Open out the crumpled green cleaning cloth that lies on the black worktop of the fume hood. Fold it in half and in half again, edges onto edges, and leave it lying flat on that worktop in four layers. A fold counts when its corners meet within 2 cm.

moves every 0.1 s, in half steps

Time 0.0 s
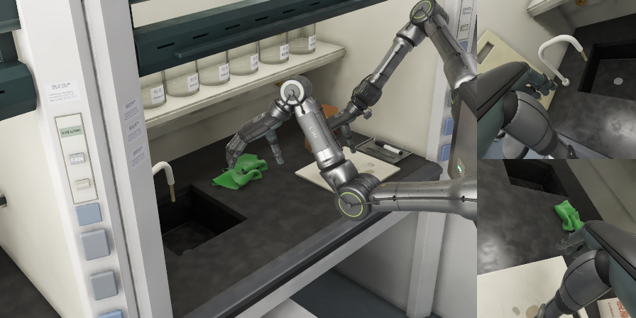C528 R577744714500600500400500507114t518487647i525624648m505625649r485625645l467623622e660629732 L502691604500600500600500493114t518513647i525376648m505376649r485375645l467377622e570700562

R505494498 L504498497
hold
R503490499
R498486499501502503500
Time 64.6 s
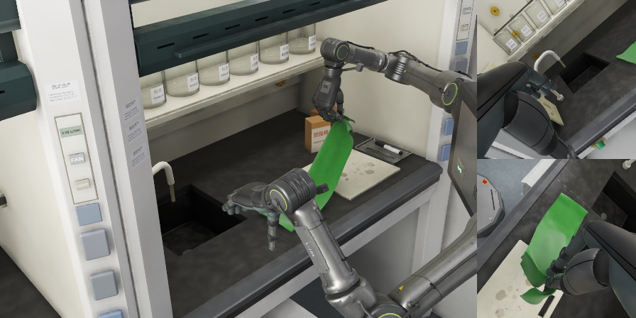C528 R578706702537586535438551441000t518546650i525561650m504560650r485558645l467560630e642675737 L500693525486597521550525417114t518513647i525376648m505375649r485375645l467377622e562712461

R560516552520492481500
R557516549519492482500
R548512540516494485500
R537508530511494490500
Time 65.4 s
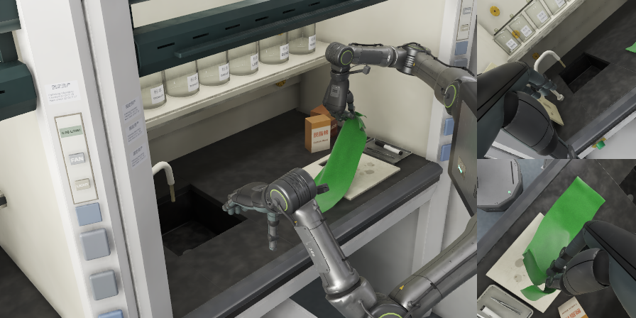C528 R591709714545574549449567446000t518546650i525561650m504560650r485558645l467560630e651668738 L500693525486597520550525417114t518513647i525376648m505375649r485375645l467377622e562712461

hold
hold
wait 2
R497488492498500504500
R489478486495500506500
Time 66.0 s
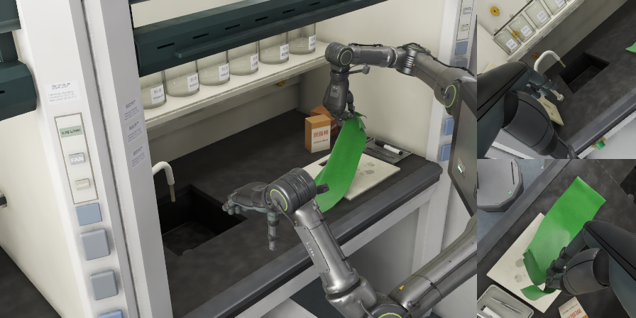C528 R590709714546575549449567445000t518546650i525561650m504560650r485558645l467560630e651669738 L500693525486597520550525417114t518513647i525376648m505375649r485375645l467377622e562712461

R475462473489502510500
R464446463483502517500
R450430452479502521500
R439418445475504526500
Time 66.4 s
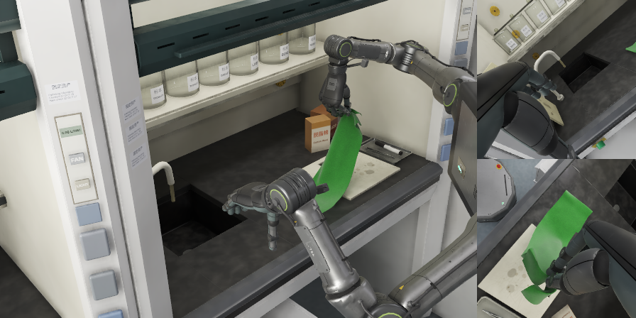C528 R585702709540581542444558441000t518546650i525561650m504560650r485558645l467560630e648666738 L500693525486597520550525417114t518513647i525376648m505375649r485375645l467377622e562712461

R434412438471504528500
R430410437469504528500
R431410435471504528500
R430412432472502527500
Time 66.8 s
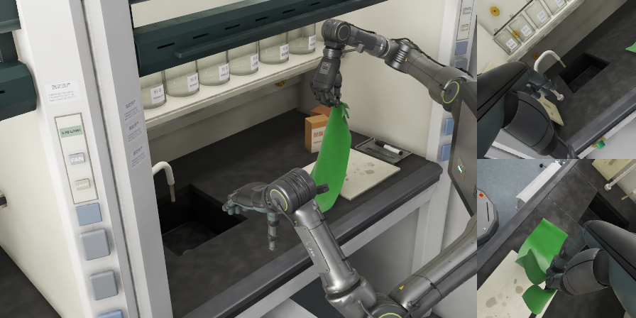C528 R572688698527592528435539434000t518546650i525561650m504560650r485558645l467560630e640664737 L500693525486597520550525417114t518513647i525376648m505375649r485375645l467377622e562712461

R428416431475502526500
R427420429476502524500
R426422426476502524500
R425422423478502523500
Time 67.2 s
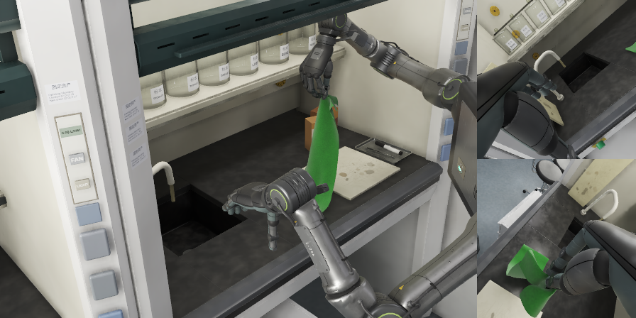C528 R560676687514598514430520431000t518546650i524561650m504560650r485558645l467560630e626667733 L500693525486597520550524417114t518513647i525376648m505375649r485375645l467377622e562712461

R425424423478502523500
R425426423478502523500
R425434425479502521500
R426444426480500519500
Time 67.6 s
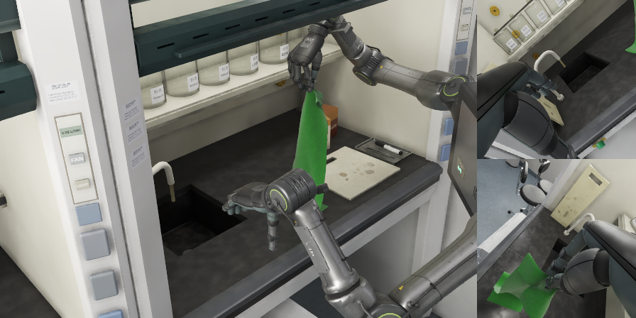C528 R547664674502600502428503430000t518545650i524560650m504560650r485558645l467560630e609670726 L500693525486597520550524417114t518513647i525376648m505375649r485375645l467377622e562712461

R427460424483500518500
R428472422485500517500
R428488422488500516500
R429500425490500513500
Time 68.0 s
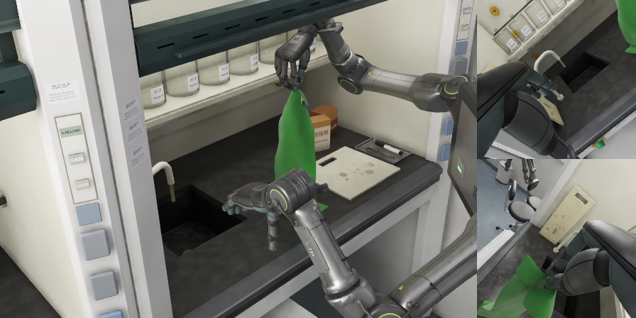C528 R534659662493599493429490431000t518545650i524560649m504560650r485558645l467560630e595674717 L500693525486597520550524417114t518513647i525376648m505375649r485375645l467377622e562712461

R431518426490502511500
R432532428491502509500
R436552430
R439566432
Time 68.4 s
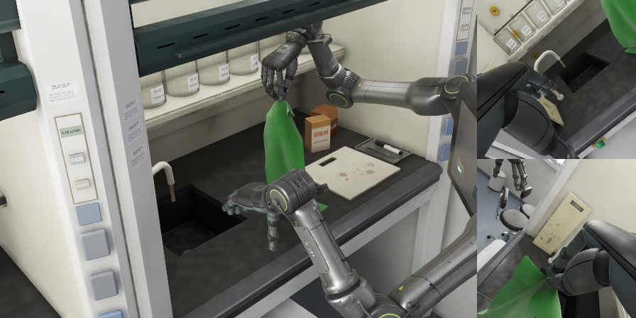C528 R522663650488599488429483432000t518545650i524560649m504559650r485558645l467560630e583682705 L500693525486597520550525417114t518513647i525376648m505375649r485375645l467377622e562712461

R441574433498502504500
R440578434498502504500
R440578434497502505500
R440580434
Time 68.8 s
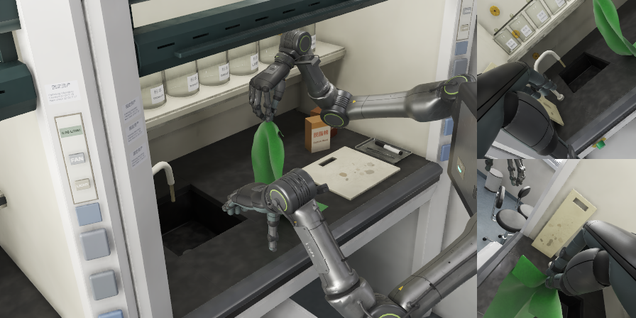C528 R512676640487598487429481432000t518545650i524560649m504559650r485558645l467560630e576695692 L500693525486597520550525417114t518513647i525376648m505375649r485375645l467377622e562712461

R440582434
R440582434498502504500
R440586434497502505500
R440588434
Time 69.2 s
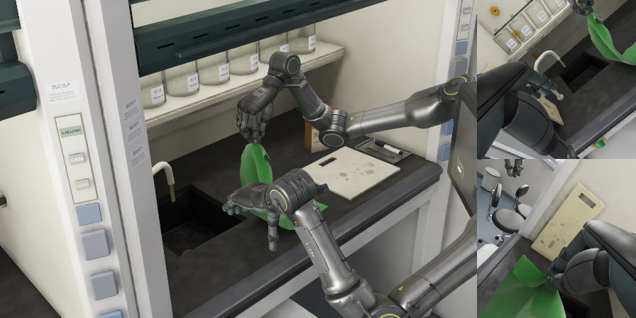C528 R501689629486598486428480433000t518545650i524560649m504559650r485558645l467560630e573707678 L500693525486597520550525417114t518513647i525376648m505375649r485375645l467377622e562712461

R440590434497502505500
R440592434495502506500
R438596434495504506500
R438596434495504506500
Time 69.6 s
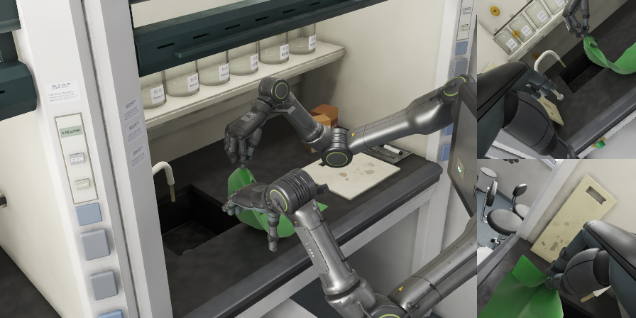C528 R491704618483597483428476434000t518545650i524560649m504559650r485558645l467560630e572718664 L500693525486597520550525417114t518513647i525376648m505375649r485375645l467377622e562712461

R438596434497502507500
R440594434497502507500
R440594434497502507500
R439594436497504507500
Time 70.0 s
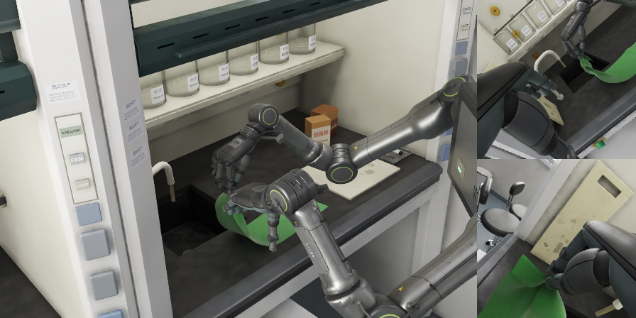C528 R480720607480596481428473436000t518545650i524560649m504559650r485558645l467560630e573725650 L500693525486597520550525417114t518513647i525376648m505375649r485375645l467377622e562712461

R440592439496504509500
R442590440494504508500
R446586441493504510500
R448584445493506510500
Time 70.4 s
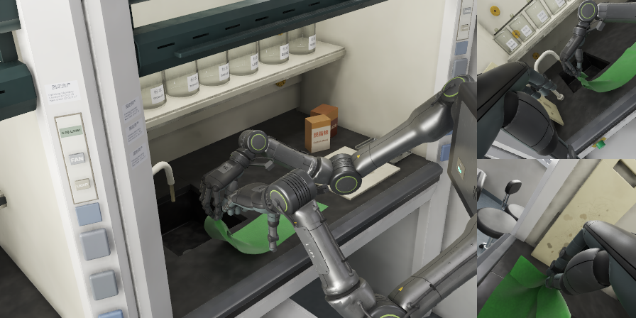C528 R470734596477595479428469438000t518545650i524560649m504559650r485558645l467560630e574728640 L500693524486597521550525417114t518513647i525376648m505375649r485375645l467377622e562712461

R450580446493506510500
R451578449493506510500
R453578449493506510500
R453576449495506511500
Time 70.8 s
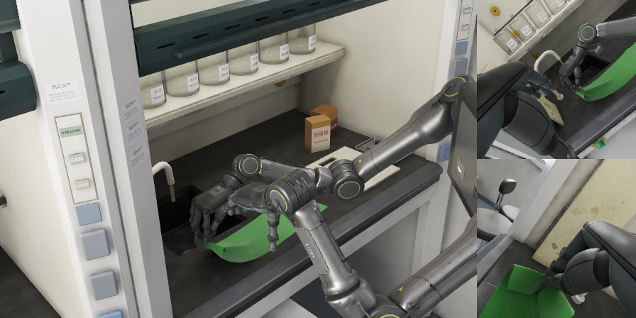C528 R463746588473593477428464440000t518545650i524560649m504559650r485558645l467560630e574728632 L500693524486597521550525417114t518513647i525376648m505375649r485375645l467377622e562712461

R456574453497508512500
R459568455499510511500
R464564459504514511500
R469560463507516508500
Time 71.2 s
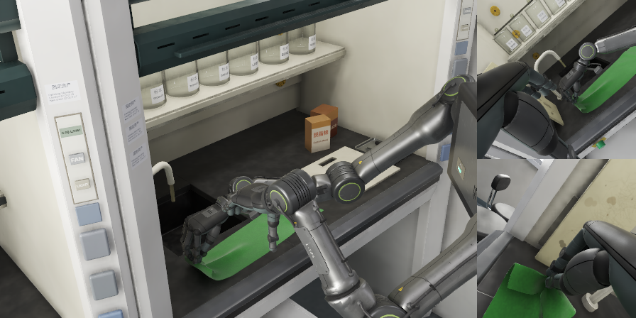C528 R455758580468592476428460444000t518545650i524560649m504559650r485558645l467560630e572726624 L500693524486597521550525417114t518513647i525376648m505375649r485375645l467377622e562712461

R472552469509516509500
R479544475510516507500
R484532482508514506500
R491520487
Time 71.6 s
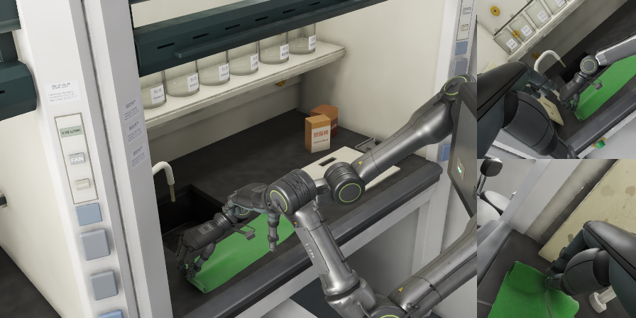C528 R449768574462591484424460448000t518545650i524560649m504559650r485558645l467560630e570722618 L500693524486597521550525417114t518513647i525376648m505375649r485375645l467377622e562712461

R497510496504506502500
hold
hold
hold
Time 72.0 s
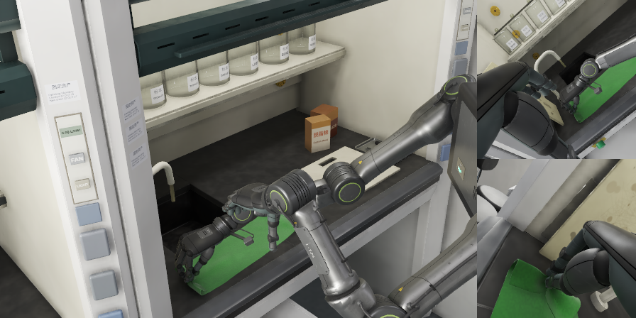C528 R448770573461591487423460450000t518545650i524560649m504559650r485558645l467560630e570721616 L500693524486597521550525417114t518513647i525376648m505375649r485375645l467377622e562712461

R504496502
hold
hold
hold
R510490507500496500500
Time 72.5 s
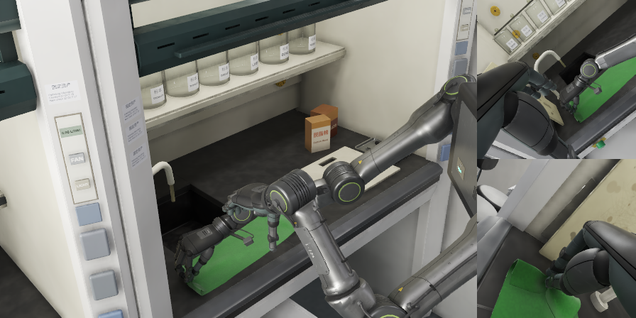C528 R448770573461591487423460450000t518545650i524560649m504559650r485558645l467560630e569721616 L500693524486597521550525417114t518513647i525376648m505375649r485375645l467377622e562712461

R516480514499492497500
R526466525496484494500
R533450538495478491500
R545434550494474489500
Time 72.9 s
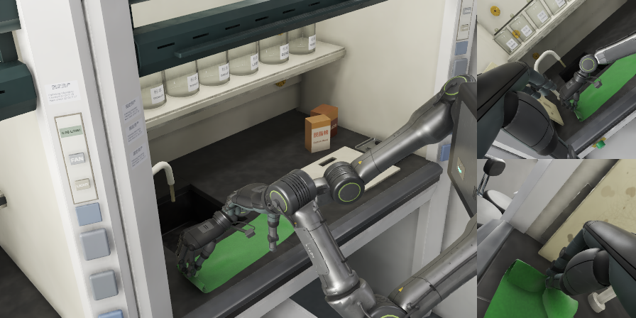C528 R451766576464592484426462445000t518545650i524560649m504559650r485558645l467560630e570723620 L500693524486597521550525417114t518513647i525376648m505375649r485375645l467377622e562712461

R554420559494476489500
R562410566496482489500
R566406571497488492500
R570404572
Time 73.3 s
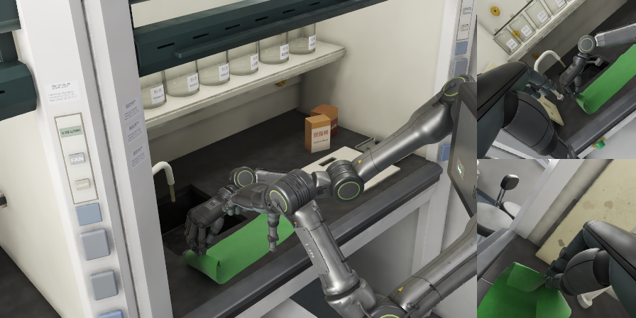C528 R460753585471593478430464438000t518545650i524560649m504559650r485558645l467560630e573727630 L500693524486597521550525417114t518513647i525376648m505375649r485375645l467377622e562712461

R573402576498498495500
R573400576
R573400576501500494500
R571400575
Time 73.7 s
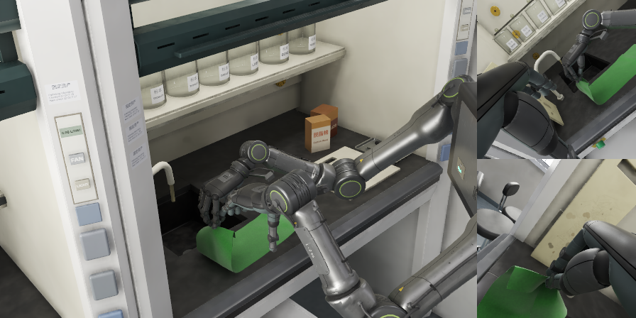C528 R471737597473594478430465438000t518545650i524560649m504559650r485558645l467560630e577731641 L500693524486597521550525417114t518513647i525376648m505375649r485375645l467377622e562712461

R571400575503498493500
R572398573
R572398573503496493500
R570398572503496493500
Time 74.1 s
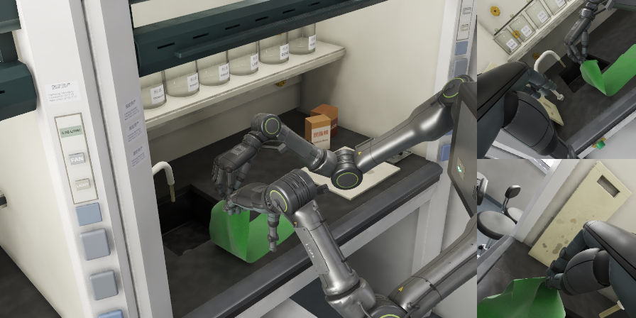C528 R482721609475595479430467437000t518545650i524560649m504559650r485558645l467560630e577729653 L500693525486597521550525417114t518513647i525376648m505375649r485375645l467377622e562712461

R570398572503496493500
R570396572503496493500
R570396572503496493500
R570398572504496495500
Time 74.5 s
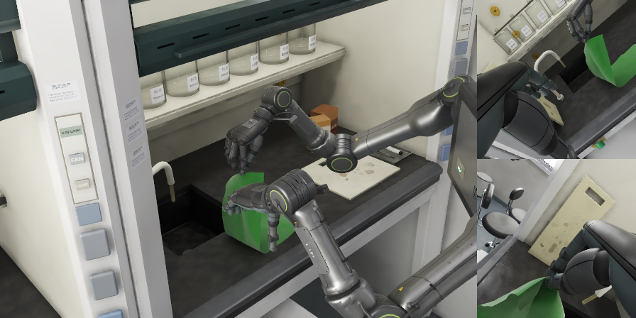C528 R493705621478596480430471435000t518545650i524560649m504559650r485558645l467560630e577721668 L500693525486597521550525417114t518513647i525376648m505375649r485375645l467377622e562712461

R568398572503496495500
R567398569502496496500
R564400565501496498500
R562400560498496499500
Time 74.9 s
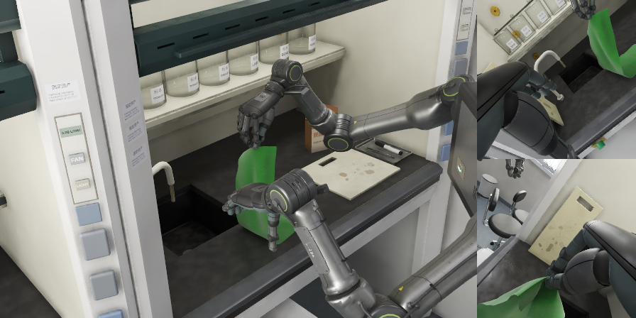C528 R503690632480596482431473433000t518545650i524560649m504559650r485558645l467560630e578709684 L500693525486597521550525417114t518513647i525376648m505375649r485375645l467377622e562712461

R561402557497496501500
R560402557
R560402557496496503500
R556404555496496503500
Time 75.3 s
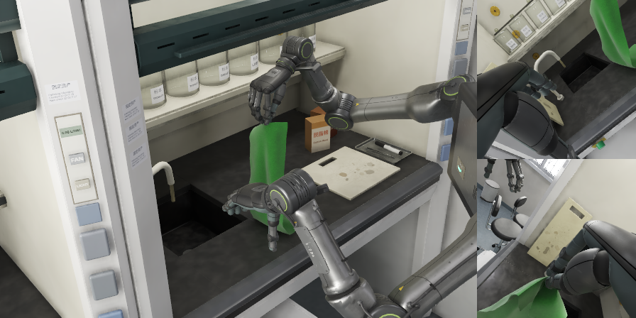C528 R512676640480596480432472432000t518545650i524560649m504559650r485558645l467560630e582696699 L500693525486597521550525417114t518513647i525376648m505375649r485375645l467377622e562712461

R551406551494496504500
R543410540493498506500
R534414531489498508500
R525418518488500512500
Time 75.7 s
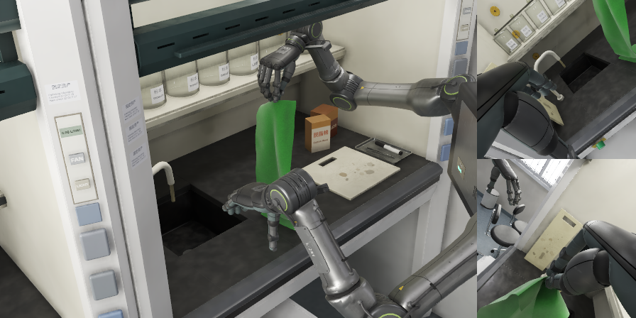C528 R520660648477594477435467432000t518545650i524560649m504559650r485558645l467560630e589684710 L500693525486597521550525417114t518513647i525376648m505375649r485375645l467377622e562712461

R515424509485500513500
R509430504485500513500
R505440503486500511500
R504454500489500508500
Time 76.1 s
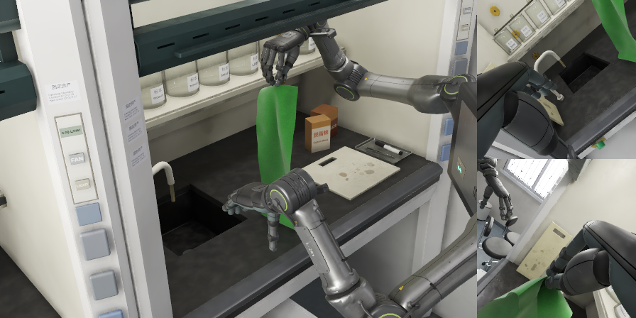C528 R521648650470590469437457435000t518545650i524560649m504559650r485558645l467560630e592677715 L500693525486597521550525417114t518513647i525376648m505375649r485375645l467377622e562712461

R504468500492500507500
hold
R503490499
hold
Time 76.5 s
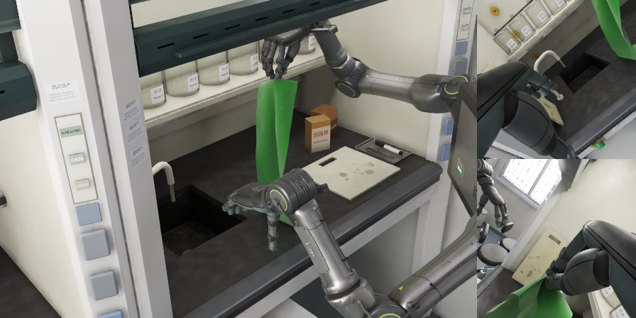C528 R521644650468588466439453436000t518545650i524560649m504559650r485558645l467560630e594675716 L500693525486597521550525417114t518513647i525376648m505375649r485375645l467377622e562712461

hold
hold
hold
hold
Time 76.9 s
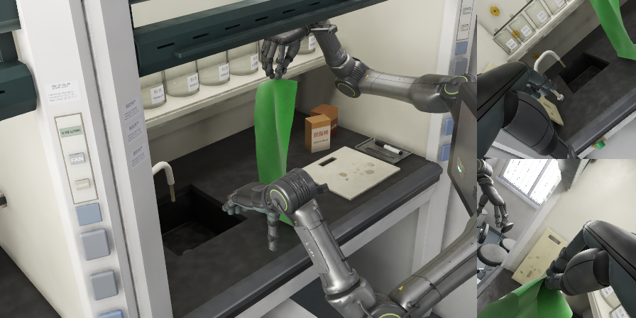C528 R521644650468588466439453436000t518545650i524560649m504559650r485558645l467560630e594675716 L500693525486597521550525417114t518513647i525376648m505375649r485375645l467377622e562712461

hold
hold
hold
hold
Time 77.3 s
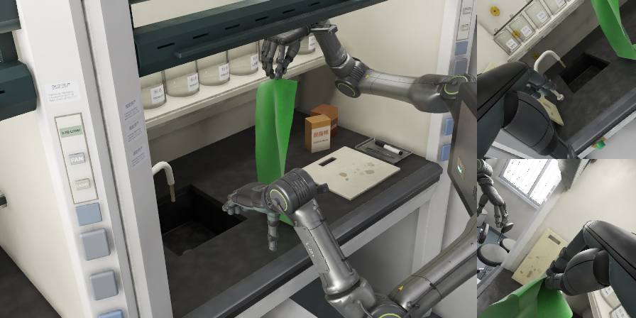C528 R521644650468588466439453436000t518545650i524560649m504559650r485558645l467560630e594675716 L500693525486597521550525417114t518513647i525376648m505375649r485375645l467377622e562712461

hold
hold
hold
hold
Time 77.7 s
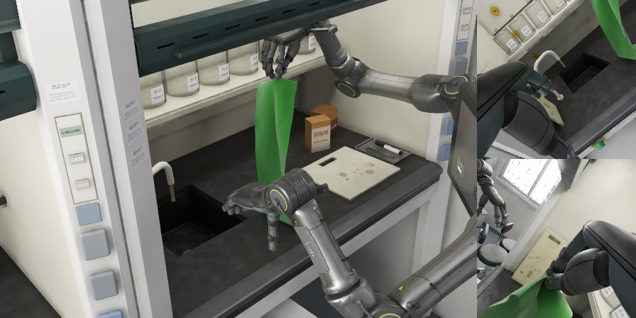C528 R521644650468588466439453436000t518545650i524560649m504559650r485558645l467560630e594675716 L500693525486597521550525417114t518513647i525376648m505375649r485375645l467377622e562712461

hold
hold
hold
hold
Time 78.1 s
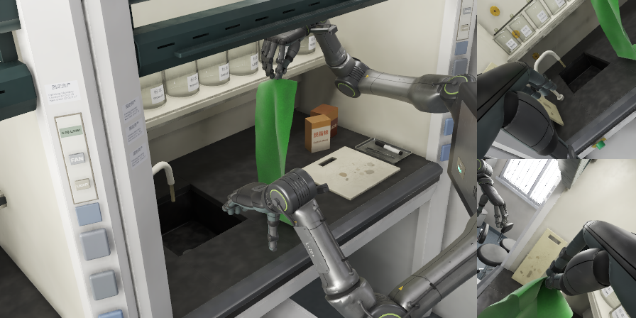C528 R521644650468588466439453436000t518545650i524560649m504559650r485558645l467560630e594675716 L500693525486597520550525417114t518513647i525376648m505375649r485375645l467377622e562712461

hold
hold
hold
hold
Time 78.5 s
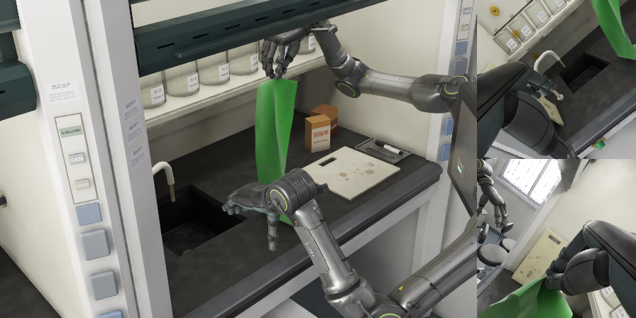C528 R521644650468588466439453436000t518545650i524560649m504559650r485558645l467560630e594675716 L500693525486597520550525417114t518513647i525376648m505375649r485375645l467377622e562712461

hold
hold
L504500497
R504496497e488506492 L504506497e498508504
Re485508491 L504514497e498518504
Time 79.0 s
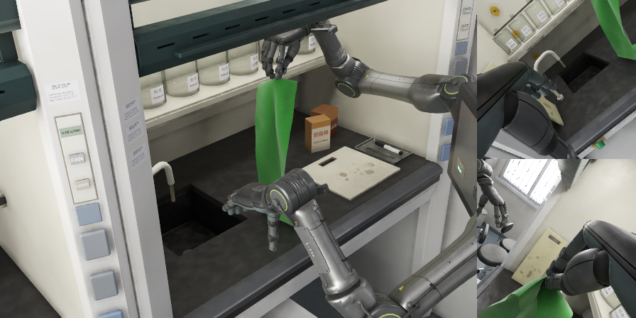C528 R521644650468588466439453436000t518545650i524560649m504559650r485558645l467560630e594675716 L500693525486597520550525417114t518513647i525376648m505375649r485375645l467377622e562712461

Re480512486 L503526499e497528505
Re476514485 L501534498e497536505
Re475516484 L501542498e497544505
Re473518483 L501546498e497548505
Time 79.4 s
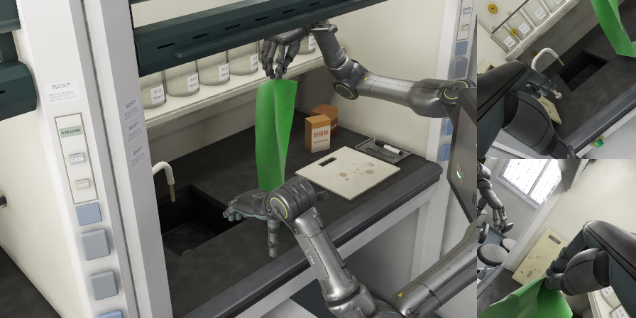C528 R521644650468588466439453436000t518545650i524560649m504559650r485558645l467560630e591677715 L500698525486597520550525417114t518513647i525376648m505375649r485375645l467377622e562717461

Re474518481 L503546499e498550504
Re474518481 L504544497e498548504
Re477516483 L504538497e498542504
R504498497e479514484 L504532497e498534504
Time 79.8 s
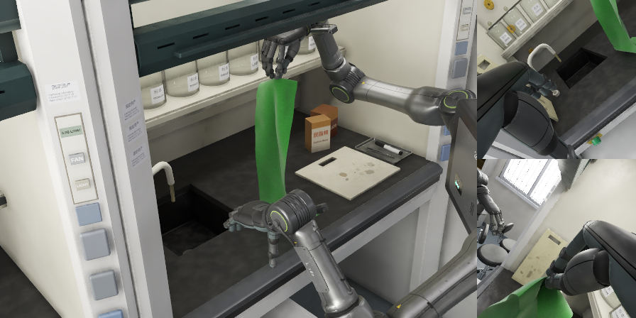C528 R521644650468588466439453436000t518545650i524560649m504559650r485558645l467560630e588679713 L500706525486597521550525417114t518513647i525376648m505375649r485375645l467377622e562725461

Re484512488 L503522499e497524505
hold
hold
hold
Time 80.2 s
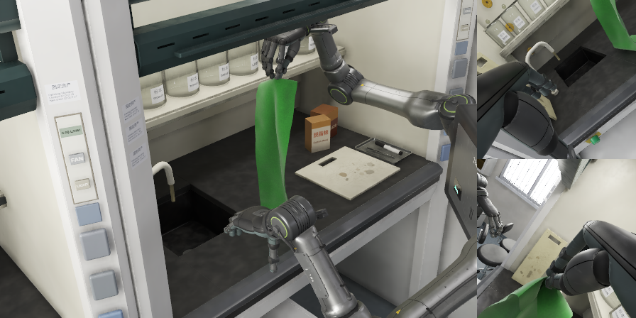C528 R521644649468588466439453437000t518545650i524560649m504559650r485558645l467560630e587680712 L500709525486597520550525417114t518513647i525376648m505375649r485375645l467377622e562728461

hold
R503500499
R500504496
R495512491503500499500
R488522483504500497500
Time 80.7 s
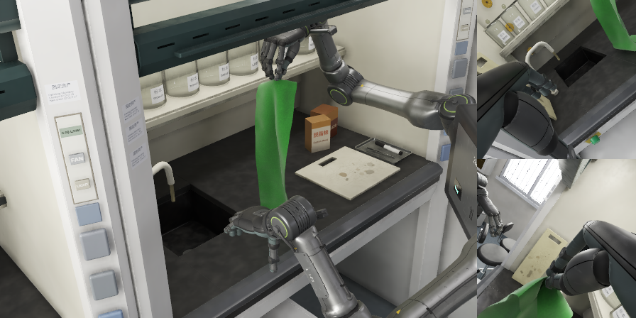C528 R521645649468589467439454436000t518545650i524560649m504559650r485558645l467560630e587681711 L500709525486597520550525417114t518513647i525376648m505375649r485375645l467377622e562728461

R481534475504500495500
R473546468507500494500
R468556461508500493500
R464562459508500493500
